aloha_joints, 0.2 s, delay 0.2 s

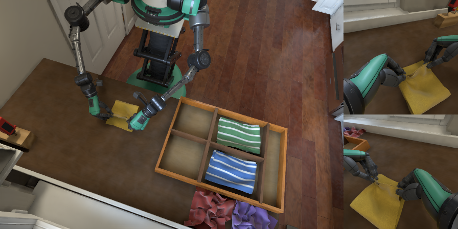R joints 85 28 -92 61 101 -36 31, 666 -43 777, -20 56 -80, 98 12 -16, 0, tips 17 40 125, 21 52 126, 3 50 126, -12 47 122, -28 49 109. L joints 64 23 -49 61 71 -54 26, 667 64 776, -21 -56 -80, -98 12 17, 0, tips 16 -39 124, 22 -49 125, 5 -50 126, -13 -47 122, -28 -49 109. Torso joints 190. Base. Camera 1083 352 1764, -47 -8 -88, -30 95 7
[1.115, 0.406, -0.859, 1.064, 1.240, -0.949, 0.449, 0.00, 0.016, -0.039, 0.124, 0.022, -0.049, 0.125, 0.005, -0.050, 0.126, -0.013, -0.047, 0.122, -0.028, -0.049, 0.109, 1.489, 0.492, -1.603, 1.073, 1.760, -0.621, 0.542, 0.00, 0.017, 0.040, 0.125, 0.021, 0.052, 0.126, 0.003, 0.050, 0.126, -0.012, 0.047, 0.122, -0.028, 0.049, 0.109, 0.190, 0.000, 0.000, 0.000]

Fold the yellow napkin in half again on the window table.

[1.117, 0.400, -0.859, 1.051, 1.241, -0.950, 0.442, 0.00, 0.019, -0.068, 0.111, 0.019, -0.032, 0.118, 0.005, -0.042, 0.121, -0.012, -0.048, 0.122, -0.027, -0.050, 0.109, 1.488, 0.484, -1.604, 1.061, 1.759, -0.624, 0.547, 0.00, 0.019, 0.070, 0.110, 0.019, 0.031, 0.117, 0.004, 0.040, 0.121, -0.012, 0.047, 0.122, -0.028, 0.049, 0.109, 0.190, 0.000, 0.000, 0.000]
